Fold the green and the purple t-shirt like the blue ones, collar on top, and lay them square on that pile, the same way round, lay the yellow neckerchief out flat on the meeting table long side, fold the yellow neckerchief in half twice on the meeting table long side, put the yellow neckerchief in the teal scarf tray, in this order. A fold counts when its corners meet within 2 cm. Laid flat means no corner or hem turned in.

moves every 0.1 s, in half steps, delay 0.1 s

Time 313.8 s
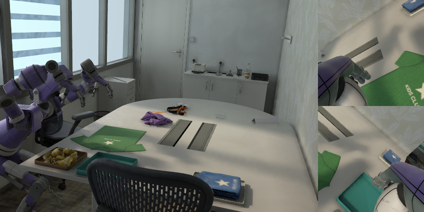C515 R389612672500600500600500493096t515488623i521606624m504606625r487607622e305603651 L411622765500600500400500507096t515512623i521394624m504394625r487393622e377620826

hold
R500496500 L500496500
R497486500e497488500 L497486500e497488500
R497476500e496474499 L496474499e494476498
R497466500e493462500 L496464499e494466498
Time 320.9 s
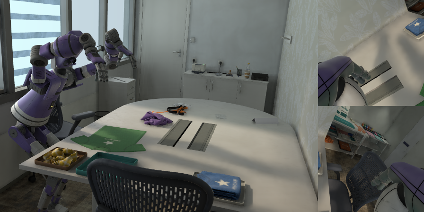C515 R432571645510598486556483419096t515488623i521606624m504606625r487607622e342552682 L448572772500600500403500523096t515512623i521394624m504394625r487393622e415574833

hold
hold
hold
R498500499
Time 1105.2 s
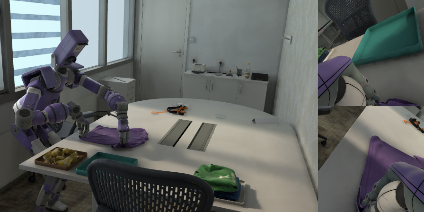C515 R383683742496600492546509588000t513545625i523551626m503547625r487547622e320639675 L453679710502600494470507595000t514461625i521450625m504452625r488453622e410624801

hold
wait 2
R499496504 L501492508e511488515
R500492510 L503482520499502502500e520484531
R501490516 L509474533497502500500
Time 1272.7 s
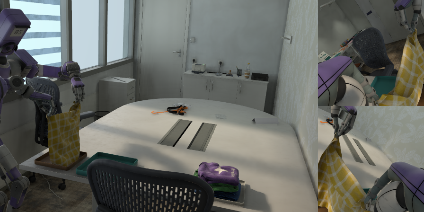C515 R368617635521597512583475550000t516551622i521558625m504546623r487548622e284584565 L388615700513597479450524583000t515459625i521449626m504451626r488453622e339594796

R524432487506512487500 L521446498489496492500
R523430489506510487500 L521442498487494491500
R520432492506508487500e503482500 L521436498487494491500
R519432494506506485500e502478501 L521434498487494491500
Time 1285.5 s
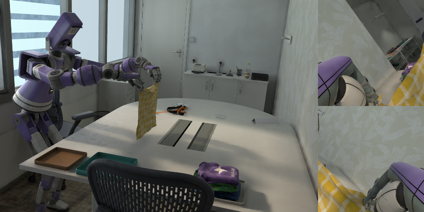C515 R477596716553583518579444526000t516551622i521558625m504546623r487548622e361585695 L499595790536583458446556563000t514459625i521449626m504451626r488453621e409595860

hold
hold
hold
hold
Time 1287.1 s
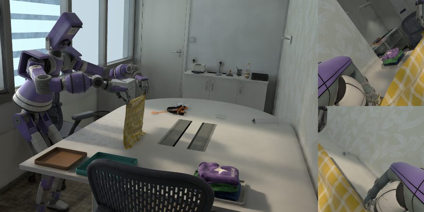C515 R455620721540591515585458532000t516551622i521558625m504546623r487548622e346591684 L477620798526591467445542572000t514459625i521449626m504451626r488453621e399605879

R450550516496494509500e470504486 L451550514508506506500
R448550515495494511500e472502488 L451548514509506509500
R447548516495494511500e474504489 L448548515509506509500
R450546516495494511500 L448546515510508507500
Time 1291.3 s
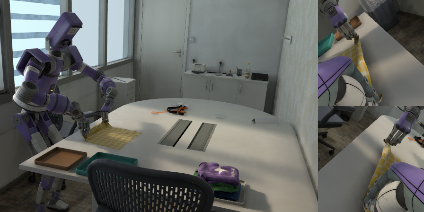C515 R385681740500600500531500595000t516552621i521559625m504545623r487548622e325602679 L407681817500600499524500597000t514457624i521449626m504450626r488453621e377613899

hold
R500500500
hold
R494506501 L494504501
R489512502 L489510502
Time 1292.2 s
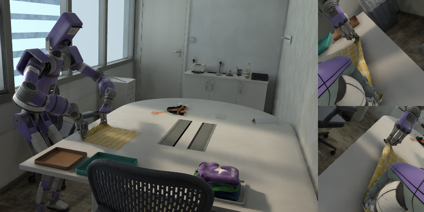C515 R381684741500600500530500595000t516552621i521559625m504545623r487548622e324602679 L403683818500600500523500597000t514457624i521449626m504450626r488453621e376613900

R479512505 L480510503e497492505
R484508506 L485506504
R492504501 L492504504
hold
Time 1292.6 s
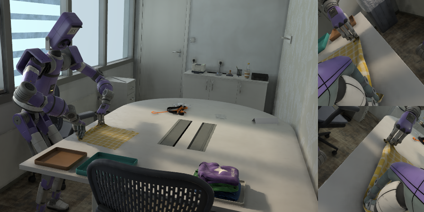C515 R377686742500600500530500595000t516552621i521559625m504545623r487548622e322602678 L399686818500600500523500597000t514457624i521449626m504450626r488453621e374612902

hold
R500500500
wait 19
R498500499t502517491m501497499r500501500
R497500500t500504497i499492497m500505501r499507500
R494500501t499484502i500504499m500517502r500514500
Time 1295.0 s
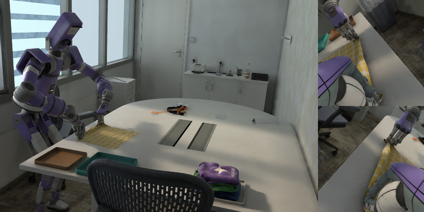C515 R377687742500600500530500595000t516552621i521559625m504545623r487548622e321602678 L398686819500600500523500597000t514457624i521449626m504450626r488453622e374612902

R490500503t498473503i500510500m499522502r500517501
R485498504t498471503i500511500m500521502r501511499
R479496505t498481502m500512501r500509499
R474494502500502500500t500494500i500502500m500504500
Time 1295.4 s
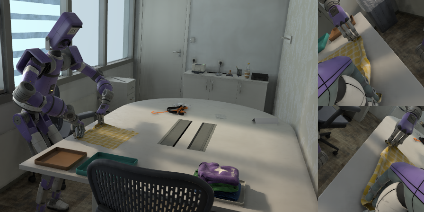C515 R374687742500600500530500595023t515529624i521568625m504566625r487565622e320602678 L398686819500600500523500597000t514457624i521449626m504450626r488453621e374612902

R473490500t500500501
R473478496500504500500t500502500m500499500
R477464494500506500500
R488454489500510500500
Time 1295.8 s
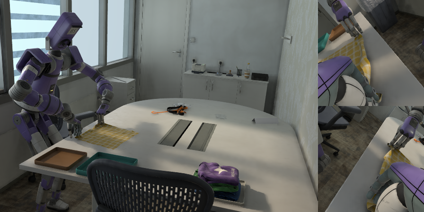C515 R369685742500600500531500595032t515523625i521570625m504570625r487570621e315599677 L398686819500600500523500597000t514457624i521449626m504450626r488453621e374612902

R500448483500512500500
R506438477502514501500
R507438476502512501500
R506460485500508500500
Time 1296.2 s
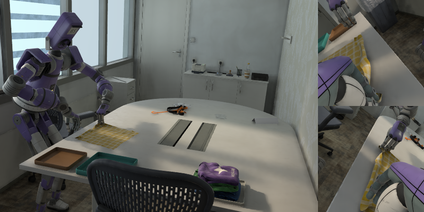C515 R368672739500600500540500592031t515524624i521570625m504569625r487571621e308592675 L398686819500600500523500597000t514457624i521449626m504450626r488453621e374612902

R503488495
hold
hold
R510504510500496500500t500502500i500498500m500498500r500498500
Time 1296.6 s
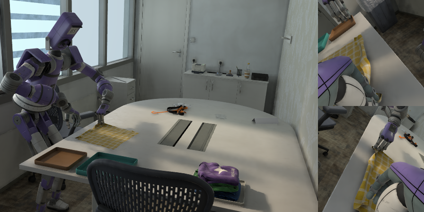C515 R368667736500600500544500590031t515524624i521570625m504569625r487571621e305590674 L398686819500600500523500597000t514457624i521449626m504450626r488453622e374612902

R519510521500492500500t500503500i500499500m500499500r500496500
R528518530500488500500t501512498i500494499m500497500
R530524534500486500500t500501500i500499500m500500501
R527530531500486500500t500509498i500494499m500496499
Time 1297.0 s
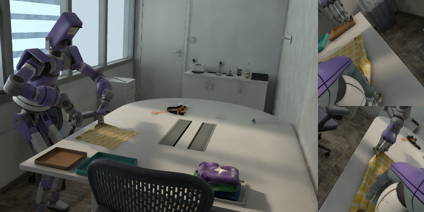C515 R372669740500600500539500592024t515529624i521567625m504568625r487567621e311593675 L398686819500600500523500597000t514457624i521449626m504450626r488453622e374612902

R523536526500486500500t499496501i500501501m500499500e550526513
R519540518500488500500e542522513
R516540512500492500500
R510536507
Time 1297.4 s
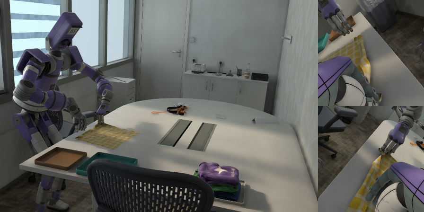C515 R378677746500600500529500596021t515530624i521566625m504566625r487567621e322600678 L398686819500600500523500597000t514457624i521449626m504450626r488453621e374612902

R507530505
R503516502
hold
hold
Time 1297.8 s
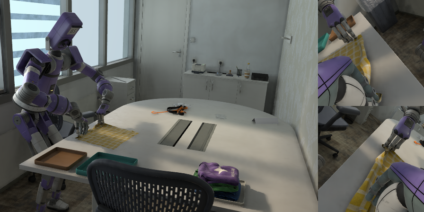C515 R379683747500600500527500596024t515528624i521566626m504566625r487567621e325603680 L398686819500600500523500597000t514457624i521449626m504450626r488453622e374612902

R500506500
R502514501
R502516504
R502514504
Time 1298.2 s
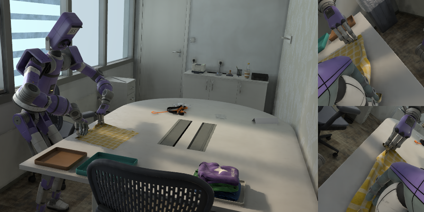C515 R379685747500600500527500596024t515528624i521566626m504566625r487567621e326604680 L398686819500600500523500597000t514457624i521449626m504450626r488453621e374612902

R502508501
hold
R500500500
hold
Rt500503500i500496500m500497500r500498500
Rt500505500i500494500m500495500r500496500
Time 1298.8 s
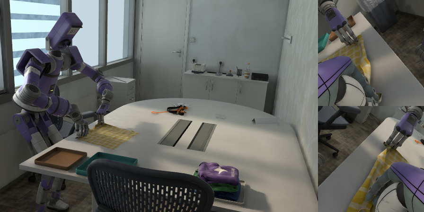C515 R380687748500600500527500596024t515528624i521566626m504566625r487567621e326605681 L398686819500600500523500597000t514457624i521449626m504450626r488453621e374612902

Rt500505500i500494500m500495500
Rt500505500i500494500m500495500r500496500
Rt500504500i500494500m500495500r500496500
Rt500504500i500493500m500495500r500496500
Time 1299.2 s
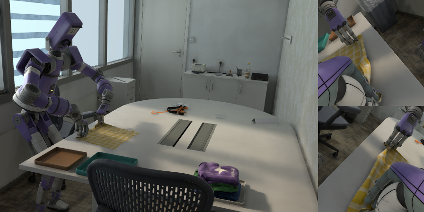C515 R380687748500600500527500596010t515534624i521559626m504559625r487562621e326605681 L398686819500600500523500597000t514457624i521449626m504450626r488453621e374612902

Rt500504500i500493500m500495500r500496500
Rt500505500i500493499m500495500r500496500
Rt500505500i500493498m500495500r500496500
Rt500505500m500494500r500496500
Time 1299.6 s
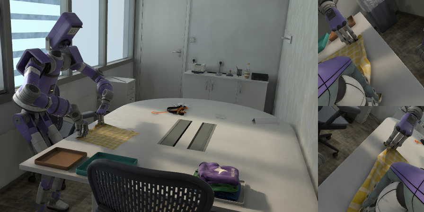C515 R380687748500600500527500596000t515538625i521551626m504553626r487556621e326605681 L398686819500600500523500597000t514457624i521449626m504450626r488453621e374612902

Rt500507500m500494500r500496500
Rt501507499r500495500
Ri499498499m500498499r500494500
Rt502515494i499491497m501496497
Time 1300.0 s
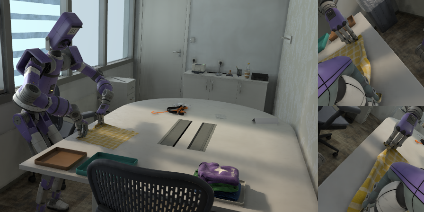C515 R380687748500600500527500596000t514541626i521550626m504548626r487551621e326605681 L398686819500600500523500597000t514457624i521449626m504450626r488453621e374612902

Rt503525489i498485494m501493496
Rt504531485i498481492m501491495
Rt504529486
hold
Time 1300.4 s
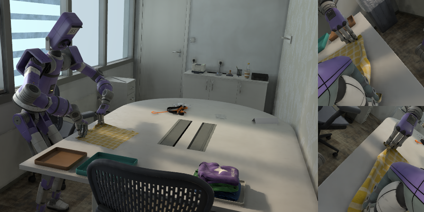C515 R380687748500600500527500596000t514543625i520549625m505547625r487547621e326605681 L398686819500600500523500597000t514457624i521449626m504450626r488453622e374612902

hold
R497494498
R495488494
R491484491
R487480491
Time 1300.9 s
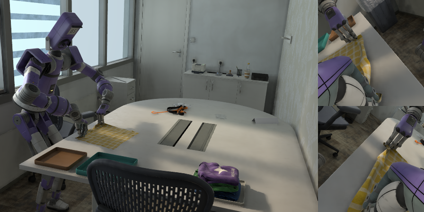C515 R379686747500600500527500596000t514543625i520549625m505547626r487547621e325604680 L398686819500600500523500597000t514457624i521449626m504450626r488453622e374612902

R483478490498500496500
R481478492497500493500
R480480493496500488500
R480480493496500485500
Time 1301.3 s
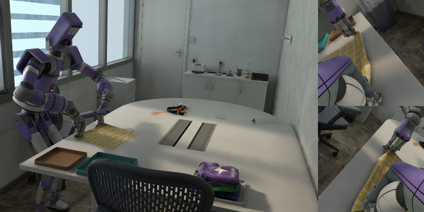C515 R376681745503600499527500596000t514543625i520550625m505548626r487547621e321601678 L398686819500600500523500597000t514457624i521449626m504450626r488453622e374612902

R481484496496500488500
R486490500497500490500
R492496501499500494500
hold
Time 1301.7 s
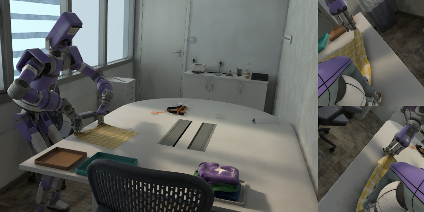C515 R373677744512599497528500596000t514543625i520550625m505548626r487547621e314598676 L398686819500600500523500597000t514457624i521449626m504450626r488453621e374612902

R500500500
hold
hold
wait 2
R494500498497500493500 L500496503500504500500
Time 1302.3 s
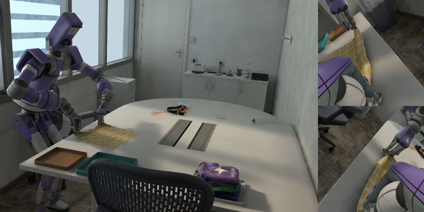C515 R372677744513599496527500596000t514543625i520550625m505548626r487547621e313598676 L398686819500600500523500597000t514457624i521449626m504450626r488453622e374612902

R485500497496500488500 L499492504500506500500
R476502495494500484500 L498488506500506500500
R472506498495500479500 L497488508500508500500
R473508500493500478500 L497490508500510500500
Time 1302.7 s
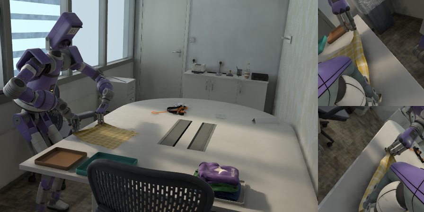C515 R369677744523597493528500596000t514543625i520550625m505548626r487547621e309597675 L398684820500600500528500596000t514457624i521449626m504450626r488453622e374611902

R474508502493500478500 L498496506500508500500
R476512503495500479500 L498500503502506501500
R476516503495500479500 L498500503502506501500
R480514503496498482500 L496500502500506500500
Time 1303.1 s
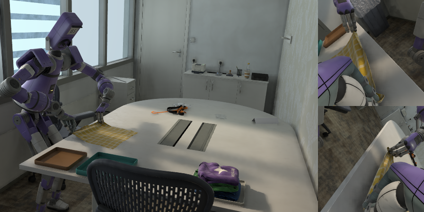C515 R364680744538592489528500596000t514544624i520550625m505548626r487547621e301597676 L397684821500600500533500594000t514457624i521449626m504450626r488453621e375611903

R485510504496498488500
R494504501497500493500
hold
hold
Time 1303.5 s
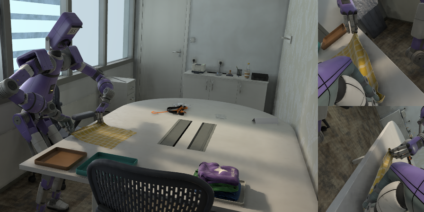C515 R362681745545588487527500596000t514544624i520550625m505548626r487547621e297598677 L397684821500600500535500594000t514457624i521449626m504450626r488453622e375611903

hold
R492512501498500496500 L497510500
R486520502497500493500 L496516499
R490512503 L497512500
hold
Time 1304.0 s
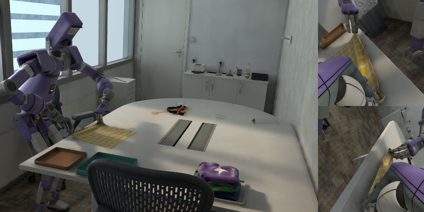C515 R360683745547587487527500596000t514544624i520550625m505548626r487547621e296600677 L397685821500600500535500594000t514457624i521449626m504450626r488453622e374612902

hold
hold
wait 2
Rt505527487i499483492m500492495 Lt504473487i499517492m501509495r500499500
Rt503513493i500496498m499501498r500507501 L500500503t503486493i500506496m500500497r499492501
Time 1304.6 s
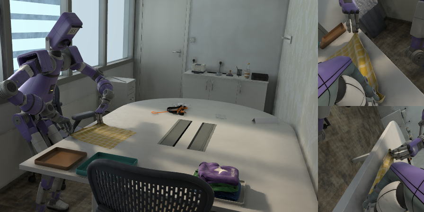C515 R360684745548587486527500596000t514544624i520550625m505548626r487547621e296600677 L396686821500600500535500594000t514457624i521449626m504450626r488453622e374612902

R500500497t502492499i501510500m499512500r499515501 L501498506t502507499i501490500m499486500r499482502
Rt501479501i500517501m499523502r500523501 L501498506t501520501i501483501m499485500r500480500
R496496495t501477501i500521500m499518501r501516500 L501496508t501522501i500482500m500483500
R493490493502500504500i500513499m499510499 L505494513500498500500t500515501m500491500r501492499
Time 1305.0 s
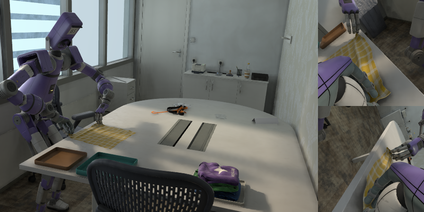C515 R360684745548587486527500596018t515531624i521563626m504565627r487566623e296600677 L397686822500600500535500594018t515469624i521436626m504436626r487434622e374611903

R496482488505504511500t500495500i500504499 L507486517500494500500t500505500i500496499
R504474483507506515500t500500501 L507478517500490500500
R509468480511510520500t500501500i500499500 L510468517500488500500t500499500i500501500
R513464478511514523500i500499500 L514462515500486500500
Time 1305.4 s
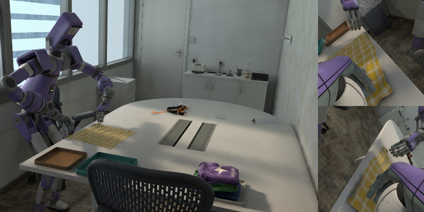C515 R359680742542590488530499596034t515522625i521571625m504570625r488570622e295595676 L398683825500600500531500595033t515478625i521429625m504430626r488429622e373608905

R518464478512518521500 L517460510500482500500
R521468481512522518500 L518464505500480500500
R525472481508524516500 L522468501500480500500
R530472482508524516500 L524468497500478500500
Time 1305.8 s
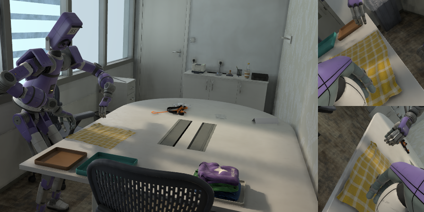C515 R363672737525597492544496589033t515523624i521570625m504570625r488570622e295589675 L402673828500600500517500599032t515477625i521429625m504430626r488429622e371602909

R534472483508524516500 L525470496500478500500
R537474482508524516500 L526470494500478500500
R543476481508524516500 L530472492500478500500
R545478481508524516500 L532476489500478500500
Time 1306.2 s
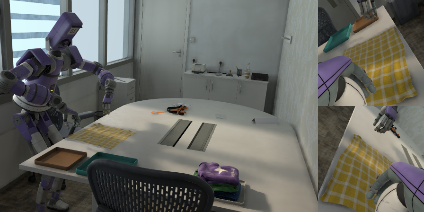C515 R369667734513599495559497581033t515523624i521570625m504571625r488570622e297588674 L407667827500600500502500600032t515477625i521429625m504430626r488429622e371599910

R550478481507526515500 L532478486500478500500
R550482484508524513500 L530480485500480500500
R531488490504514508500e523500499 L520486489500488500500
L507496497
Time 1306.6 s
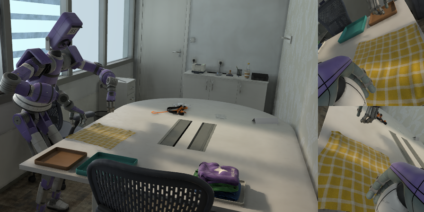C515 R380662730500600500574500568033t515523624i521570625m504571625r488570622e303590674 L415662824500600500485500599032t515477625i521429625m504430626r488429622e373600908

hold
hold
hold
hold
R513498495500506500500 L513498495500494500500
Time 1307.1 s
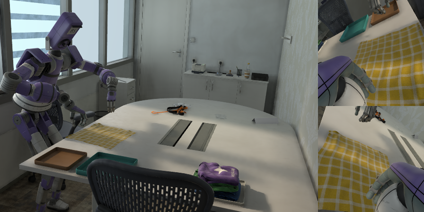C515 R380662729500600500574500567033t515523624i521570625m504571625r488570622e305589674 L415662824500600500484500599032t515477625i521429625m504430626r488429622e374600908

R530496489500516500500 L527494490500486500500
R544494487500522500500 L539492479500480500500
R550494484500528500500 L548492473498476499500
R558494484500530500500 L554492469498472499500
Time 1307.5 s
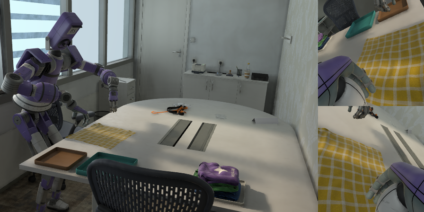C515 R386661727500600500580500559033t515523624i521570625m504571625r488570622e307591674 L420661821500600500475500597032t515477625i521429625m504430626r488429622e376602906

R558494484500530500500 L552492471500472500500
R558496484500530497500 L552496468501472498500e531520466
R556498483498530499500 L551498465501472498500
R558498484500530500500 L553500464500472500500
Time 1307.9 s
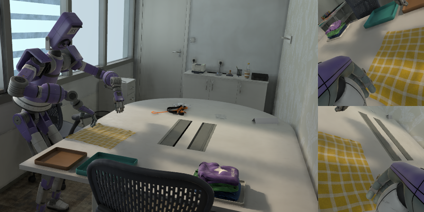C515 R398660724500600500592500539033t515523624i521570625m504571625r488570622e315595675 L432660814500600500455500589032t515477625i521429625m504430626r488429622e382607899

R556498486500530500500 L555502463500474500500
R558502487498530499500e542518513 L554504462501474498500
R560504488498530499500e547516516 L552504461500472497500
R560512491500532500500e549522520 L553512459500472497500
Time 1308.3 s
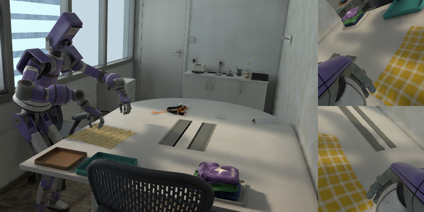C515 R411660721500600500599500517033t515523624i521570625m504571625r488570622e324599678 L444660806499600500438499578032t515477625i521429625m504430626r488429622e389613888

R560522491498530499500e549528525 L555520460501472498500
R563530491498530499500e551532529 L555530453500472500500
R563534491498530499500e550530533 L553532452500474500500
R552532493498524499500 L543530460501478498500
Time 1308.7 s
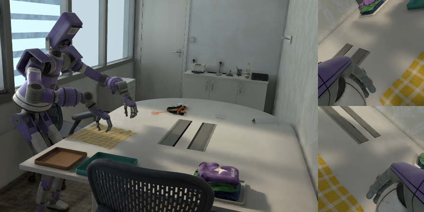C515 R425664718499600500600501494033t515523624i521570625m504571625r488570622e335605683 L456664796499600500422499563032t515477625i521429625m504430626r488429622e395618874

R537524497501518498500 L534524470500484497500
R518516498500510500500 L516514484500492497500
hold
hold
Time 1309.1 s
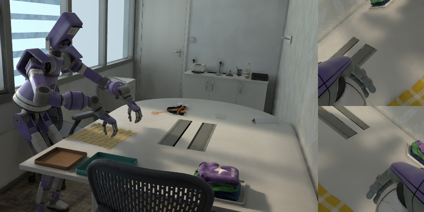C515 R433669717500600501598501480033t515523624i521570625m504571625r488570622e342609688 L463669790499600500415499553032t515477625i521429625m504430626r488429622e397621863

L499502502
hold
hold
R501512498499502494500 L503512500500498497500
